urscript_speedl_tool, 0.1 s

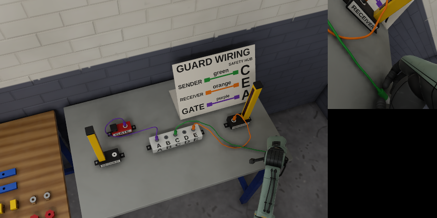R 520 1374 602, 37 93 -3, 18 -4 98, 12, tips 23 34 129, 24 79 131, 8 52 90, -13 49 79. Base. Camera 1376, -1 85 53, 100 1 0

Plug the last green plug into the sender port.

speedl(in_tool([0.000, 0.000, 0.000, 0.00, 0.00, 0.00]), a=5)
rq_move(230)
set_thumb([-0.002, 0.012, -0.003])
set_index([0.000, -0.010, 0.000])
set_middle([0.000, 0.000, 0.000])
set_ring([0.000, 0.000, 0.000])
set_base([0.000, 0.000, 0.00])
